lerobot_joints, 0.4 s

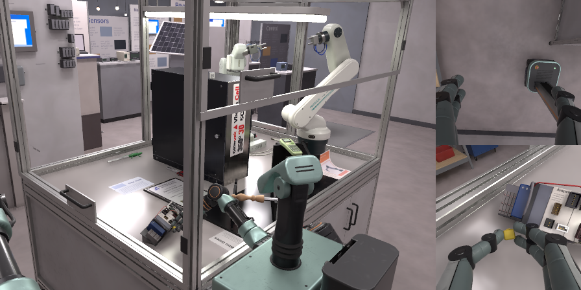R joints 45 21 68 52 -83 41, 722 -284 77, 52 51 -68, 72 -69 3, 13, tips 0 -14 146, 12 15 147, -12 16 147. L joints 23 124 97 -54 109 -84, 323 498 381, 0 0 -100, 0 -100 0, 126, tips 0 75 145, 12 -74 147, -12 -74 147. Torso joints 571. Camera -284 634 896, 62 -72 -32, -75 -66 4
{"right_j1.pos": 45.3, "right_j2.pos": 21.1, "right_j3.pos": 68.4, "right_j4.pos": 52.2, "right_j5.pos": -83.3, "right_j6.pos": 40.8, "right_grip.pos": 10, "right_thumb_x.pos": 0.0, "right_thumb_y.pos": -14.3, "right_thumb_z.pos": 145.7, "right_index_x.pos": 11.5, "right_index_y.pos": 14.9, "right_index_z.pos": 147.0, "right_middle_x.pos": -11.5, "right_middle_y.pos": 15.9, "right_middle_z.pos": 147.2, "left_j1.pos": 23.2, "left_j2.pos": 123.8, "left_j3.pos": 97.0, "left_j4.pos": -54.0, "left_j5.pos": 109.2, "left_j6.pos": -83.9, "left_grip.pos": 100, "left_thumb_x.pos": 0.0, "left_thumb_y.pos": 75.2, "left_thumb_z.pos": 145.4, "left_index_x.pos": 11.5, "left_index_y.pos": -74.1, "left_index_z.pos": 146.5, "left_middle_x.pos": -11.5, "left_middle_y.pos": -74.1, "left_middle_z.pos": 146.5, "t1.pos": 571.4}

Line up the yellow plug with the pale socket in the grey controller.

{"right_j1.pos": 35.9, "right_j2.pos": 25.8, "right_j3.pos": 78.5, "right_j4.pos": 53.7, "right_j5.pos": -66.9, "right_j6.pos": 58.0, "right_grip.pos": 0, "right_thumb_x.pos": 0.0, "right_thumb_y.pos": -9.0, "right_thumb_z.pos": 143.5, "right_index_x.pos": 11.5, "right_index_y.pos": 11.0, "right_index_z.pos": 145.6, "right_middle_x.pos": -11.5, "right_middle_y.pos": 11.0, "right_middle_z.pos": 145.6, "left_j1.pos": 23.1, "left_j2.pos": 123.8, "left_j3.pos": 97.0, "left_j4.pos": -54.0, "left_j5.pos": 109.1, "left_j6.pos": -83.9, "left_grip.pos": 100, "left_thumb_x.pos": 0.0, "left_thumb_y.pos": 75.2, "left_thumb_z.pos": 145.4, "left_index_x.pos": 11.5, "left_index_y.pos": -74.1, "left_index_z.pos": 146.5, "left_middle_x.pos": -11.5, "left_middle_y.pos": -74.1, "left_middle_z.pos": 146.5, "t1.pos": 571.3}
